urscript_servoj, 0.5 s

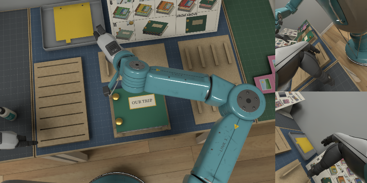R joints 103 44 -86 117 39 -61 61, 601 -100 186, 40 9 -91, 83 39 40, 96, tips 15 -12 123, 21 105 124, 4 106 126. L joints 113 82 -103 135 114 -58 -44, 345 227 94, 0 0 -100, -1 100 0, 71, tips 15 12 123, 15 -104 124, 6 -44 74. Torso joints 206. Base. Camera 199 -143 979, 29 -4 -95, -14 -99 0
servoj([1.8049, 0.7676, -1.5012, 2.0472, 0.6882, -1.0577, 1.0617]) # right
rq_move(0) # right
set_thumb([0.015, -0.012, 0.123]) # right
set_index([0.021, 0.105, 0.124]) # right
set_middle([0.004, 0.106, 0.126]) # right
servoj([1.9646, 1.4326, -1.7967, 2.3561, 1.9843, -1.0153, -0.7763]) # left
rq_move(66) # left
set_thumb([0.015, 0.012, 0.123]) # left
set_index([0.015, -0.104, 0.124]) # left
set_middle([0.006, -0.044, 0.074]) # left
set_torso([0.206])
set_base([0.000, 0.000, 0.0000])

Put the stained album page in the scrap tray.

servoj([1.9011, 1.0886, -1.4973, 2.1801, 1.1184, -0.9487, 0.6711]) # right
servoj([1.9617, 1.4308, -1.7996, 2.3551, 1.9806, -1.0129, -0.7765]) # left
rq_move(65) # left
set_thumb([0.016, 0.012, 0.123]) # left
set_index([0.015, -0.106, 0.124]) # left
set_middle([0.007, -0.044, 0.073]) # left
set_torso([0.207])
